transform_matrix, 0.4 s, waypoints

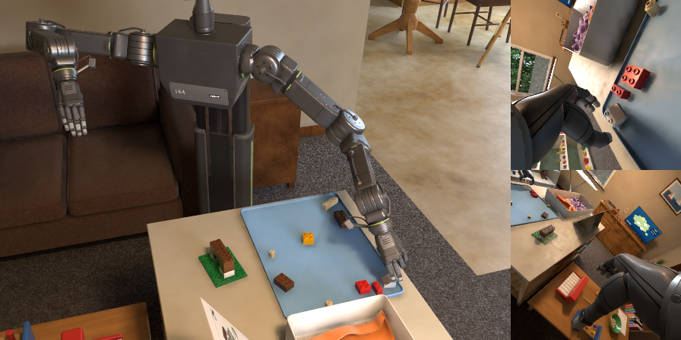R 440 -224 358, 0 0 -100, 80 60 0, 81, tips 13 -10 103, 18 89 104, 3 90 105, -11 90 102, -24 88 86. L 451 664 51, -15 36 -92, -93 -38 0, 47, tips 13 -10 104, 20 -69 105, 5 -69 105, -8 -34 55, -18 -33 50. Base. Camera 1500 554 1054, -80 -21 -57, -26 96 1
right matrix: -0.604 0.797 0.003 0.440 0.797 0.604 0.001 -0.224 -0.001 0.003 -1.000 0.358; gripper: 0.081; thumb: 0.013 -0.010 0.103; index: 0.018 0.089 0.104; middle: 0.003 0.090 0.105; ring: -0.011 0.090 0.102; little: -0.024 0.088 0.086
left matrix: 0.346 -0.927 -0.148 0.451 -0.853 -0.376 0.361 0.664 -0.390 0.001 -0.921 0.051; gripper: 0.047; thumb: 0.013 -0.010 0.104; index: 0.020 -0.069 0.105; middle: 0.005 -0.069 0.105; ring: -0.008 -0.034 0.055; little: -0.018 -0.033 0.050
base: 0.000 0.000 0.000

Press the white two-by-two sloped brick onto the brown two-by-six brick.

right matrix: -0.604 0.797 0.003 0.440 0.797 0.604 0.002 -0.225 0.000 0.004 -1.000 0.358; middle: 0.003 0.089 0.105
left matrix: 0.331 -0.933 -0.143 0.456 -0.859 -0.360 0.363 0.662 -0.390 0.002 -0.921 0.022; gripper: 0.026; thumb: 0.013 -0.021 0.103; index: 0.020 -0.063 0.105; middle: 0.005 -0.063 0.105; ring: -0.009 -0.034 0.055
